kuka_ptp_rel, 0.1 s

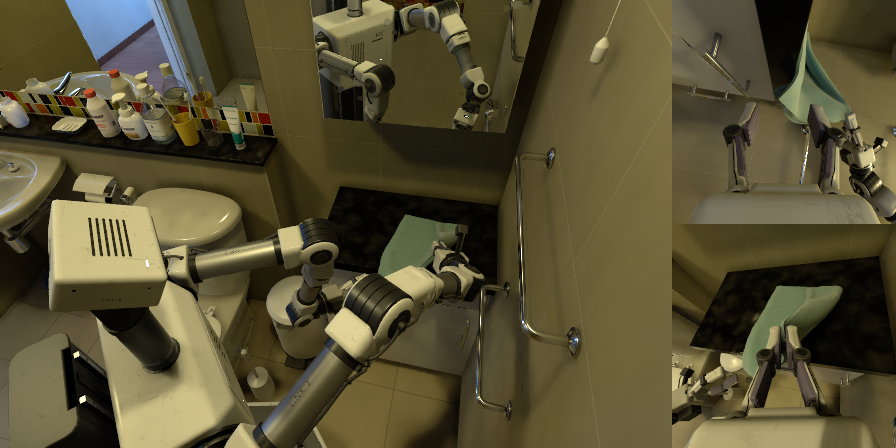R joints 118 -14 67 93 -48 75, 751 53 975, 38 79 -48, 83 -52 -21, 5. L joints 95 -16 116 13 105 102, 574 160 795, 99 -6 -9, 10 10 99, 58. Torso joints 605. Camera 210 -459 1866, 29 61 -73, 86 -50 -8

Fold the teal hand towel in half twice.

R: PTP_REL {A1 0.76, A2 -0.29, A3 -0.24, A4 -1.20, A5 -1.83, A6 1.08}
R: GRIP(4.4)
